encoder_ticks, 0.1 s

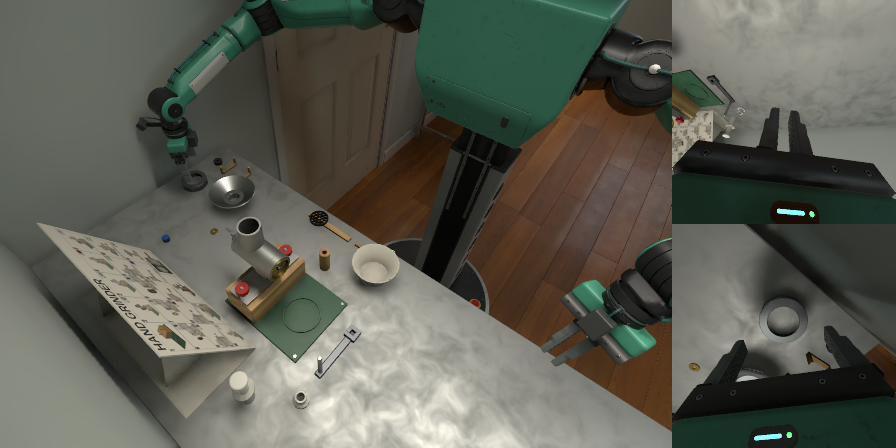R joints 32 74 -51 76 81 -70 41, 489 -664 79, -1 0 -100, -69 -73 1, 101. L joints 38 83 -48 130 71 -59 22, 481 354 262, 40 -22 -89, 43 90 -3, 13. Torso joints 820. Base. Camera 890 218 864, -50 -39 -77, -63 77 2
2408,2895,1468,2910,2970,1252,2518,101,2476,2997,1503,3523,2860,1372,2297,13,820,0,0,2048

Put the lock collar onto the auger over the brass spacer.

2402,2880,1468,2888,2966,1270,2523,98,2476,2998,1503,3524,2860,1374,2297,13,820,0,0,2048
